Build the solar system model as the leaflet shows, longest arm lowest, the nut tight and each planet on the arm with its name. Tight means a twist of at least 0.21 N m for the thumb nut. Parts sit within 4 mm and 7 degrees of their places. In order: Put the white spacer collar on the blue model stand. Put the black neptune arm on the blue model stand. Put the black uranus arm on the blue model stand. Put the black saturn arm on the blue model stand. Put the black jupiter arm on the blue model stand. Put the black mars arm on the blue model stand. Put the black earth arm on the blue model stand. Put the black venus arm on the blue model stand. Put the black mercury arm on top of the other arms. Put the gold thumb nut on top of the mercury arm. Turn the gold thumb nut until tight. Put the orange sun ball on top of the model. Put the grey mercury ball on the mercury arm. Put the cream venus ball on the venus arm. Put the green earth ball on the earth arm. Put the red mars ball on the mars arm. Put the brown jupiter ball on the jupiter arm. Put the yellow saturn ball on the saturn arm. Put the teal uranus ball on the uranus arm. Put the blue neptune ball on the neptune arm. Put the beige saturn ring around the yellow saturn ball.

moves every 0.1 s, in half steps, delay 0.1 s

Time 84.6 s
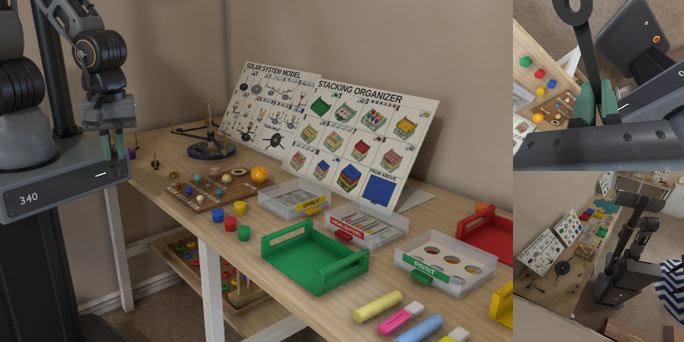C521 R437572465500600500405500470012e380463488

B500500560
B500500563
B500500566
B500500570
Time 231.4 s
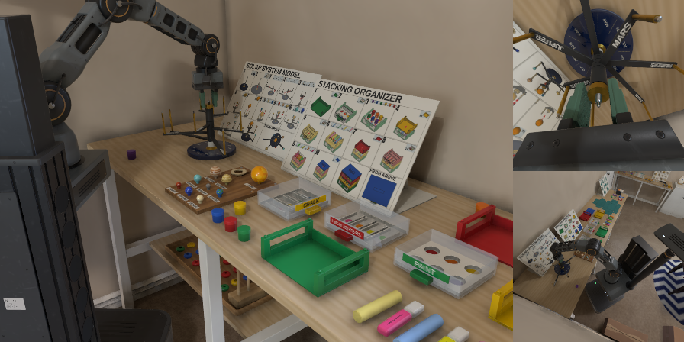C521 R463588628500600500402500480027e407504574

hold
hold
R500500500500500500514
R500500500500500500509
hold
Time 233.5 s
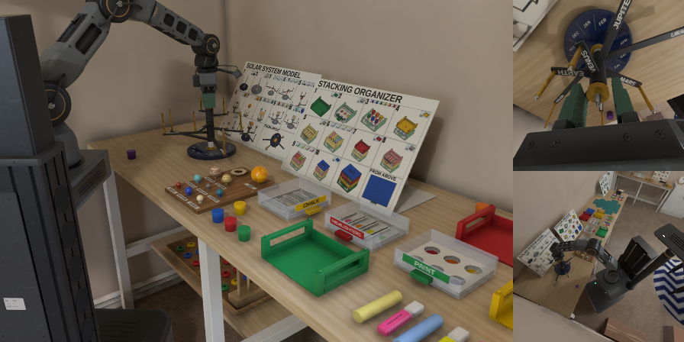C521 R463588629500600500517500401036e407504574

R500500500500500500496
hold
hold
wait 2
R500500500500500500496
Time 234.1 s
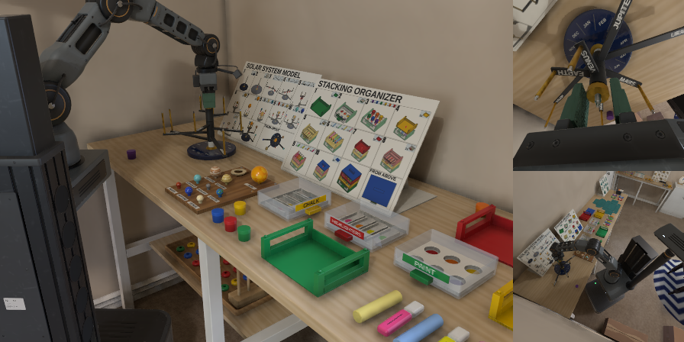C521 R463588629500600500517500401032e407504574

hold
R500500500500500500496
hold
R499500498500500500496
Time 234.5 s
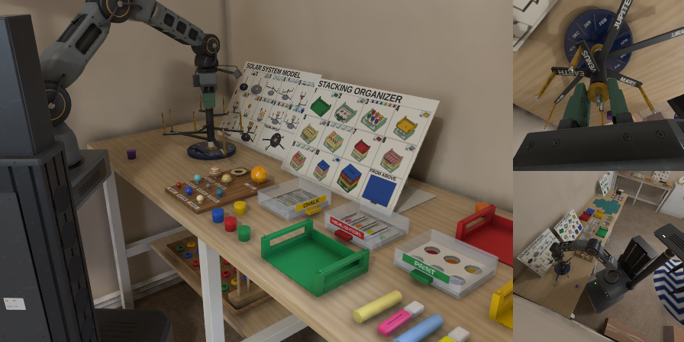C521 R463588629500600500517500401027e407504574

R499500498500512500500
R499500498500532500500
R499500498500556500500
R499498498500574500500
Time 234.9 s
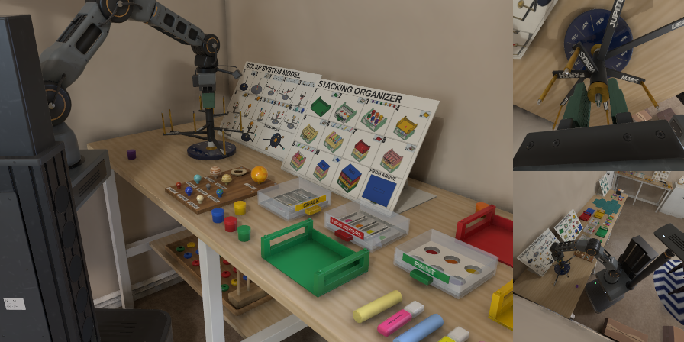C521 R463588629500600500489500401027e407504574

R500498500500584500500
R499498498500588500500
R500498500500590500500
R500498500500588500500
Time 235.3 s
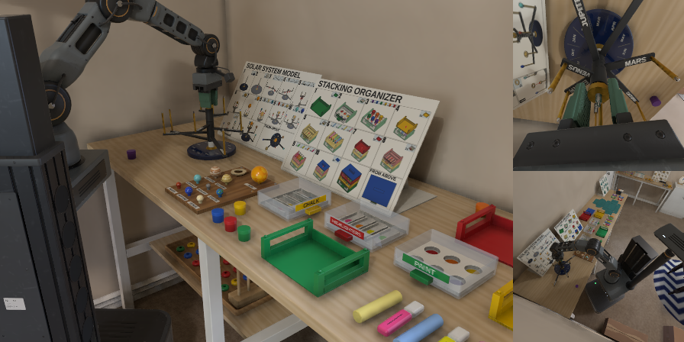C521 R463588629500600500432500426027e407504574

R502498499500586500500
R502498499500582500500
R502498499500572500500
R502498499500556500500
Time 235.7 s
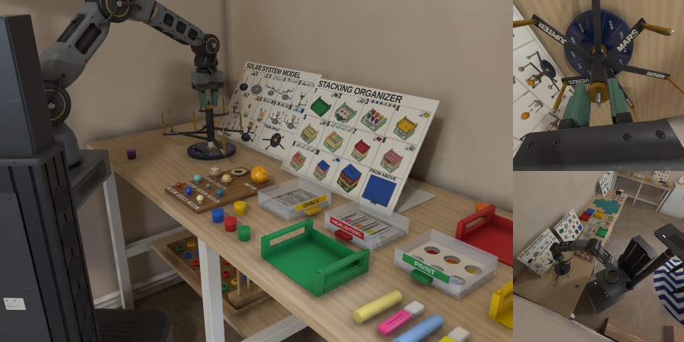C521 R463588628500600500404500473027e407504574

R502498499500536500500
hold
R502498499500504500500
hold
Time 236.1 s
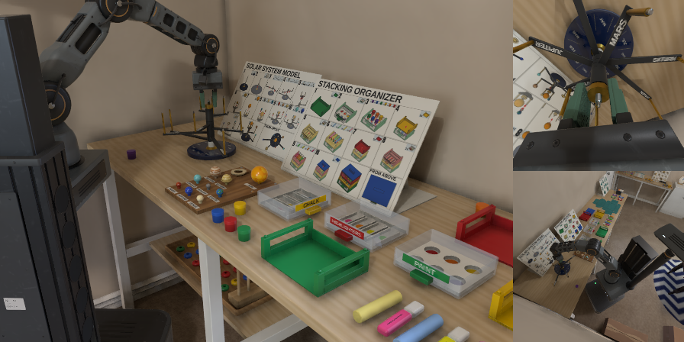C521 R463588628500600500401500484027e407504574

hold
R502498499500500500515
R502498499500500500509
hold
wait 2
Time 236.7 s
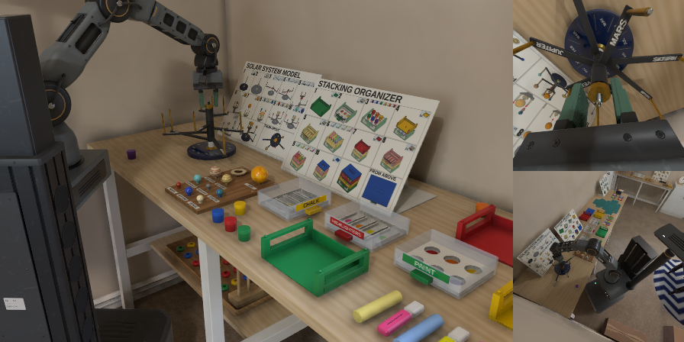C521 R463588628500600500401500484036e407504574

hold
R498502501500484500500
R498502501500460500500
R498500501500432500500
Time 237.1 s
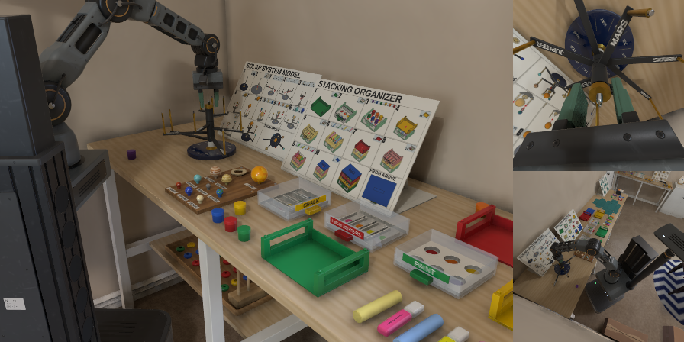C521 R463588628500600500403500477036e407504574

R500498500500412500500
R500500500500400500500
R500500500500396500500
R500500500500394500500
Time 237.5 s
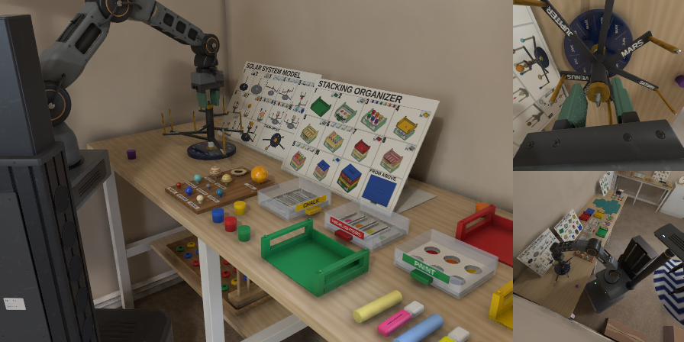C521 R463588629500600500443500418036e407504574

R500500500500396500500
R500500500500406500500
R500500500500424500500
R500500500500450500500
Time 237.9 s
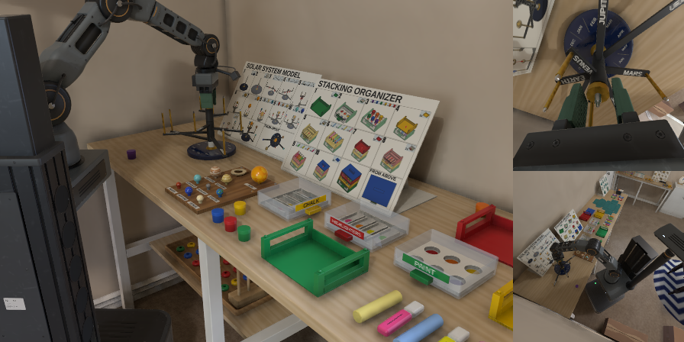C521 R463588629500600500506500400036e407504574

R500500500500478500500
hold
hold
R500500500500500500496
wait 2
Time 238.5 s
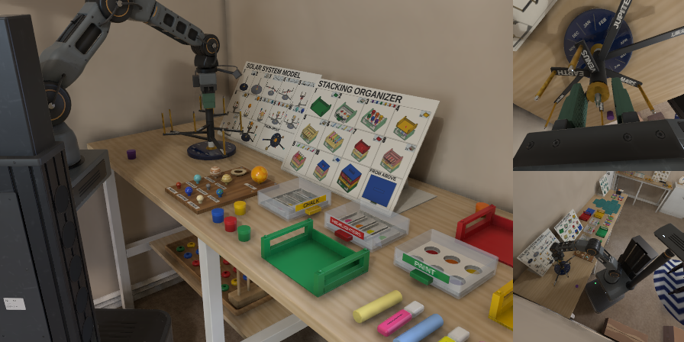C521 R463588629500600500516500401036e407504574

hold
R500500500500500500496
hold
R500498500500500500496
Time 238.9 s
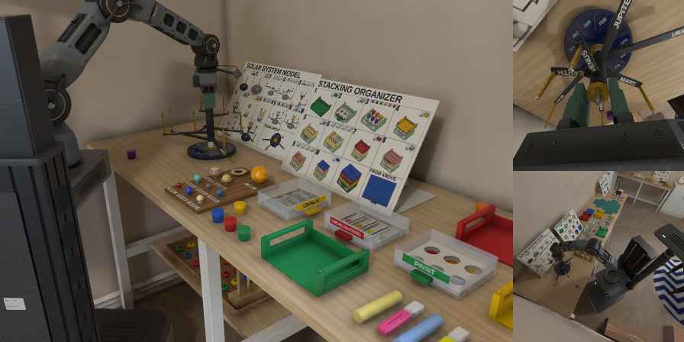C521 R463588629500600500516500401029e407504574

hold
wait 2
R499498498500504500496
R499498498498522501500
R499498498498542501500
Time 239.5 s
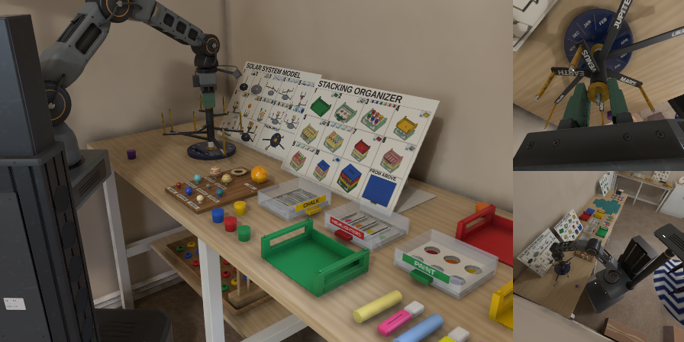C521 R463588629500600500514500401027e407504574

R499498498500564500500
R499498498500580500500
R499498498500588500500
R501498497500590500500
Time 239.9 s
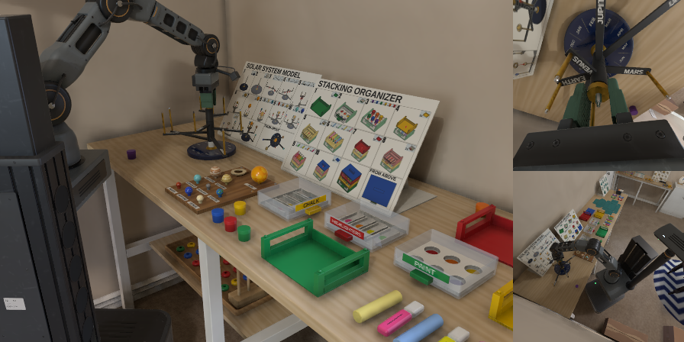C521 R463588629500600500466500406027e407504574

R501498497498588501500
R501498497498586501500
R501498497500586500500
R499498498500580500500
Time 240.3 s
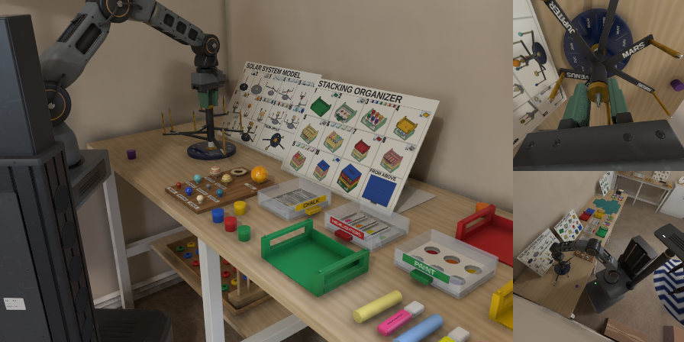C521 R463588629500600500418500443027e407504574

R499498498500564500500
R499498498500546500500
R499498498500526500500
hold
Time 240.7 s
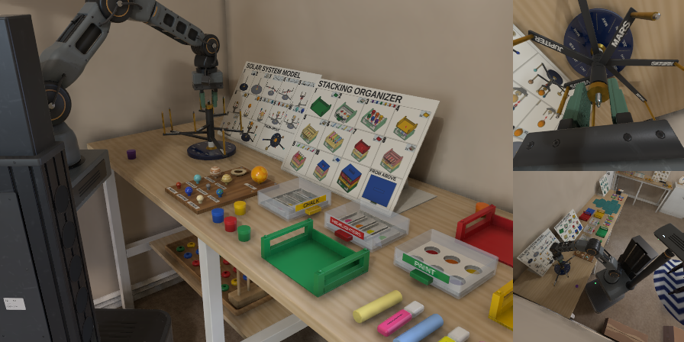C521 R463588629500600500401500483027e407504574

hold
R499498498500500500515
R501498497500500500509
hold
hold
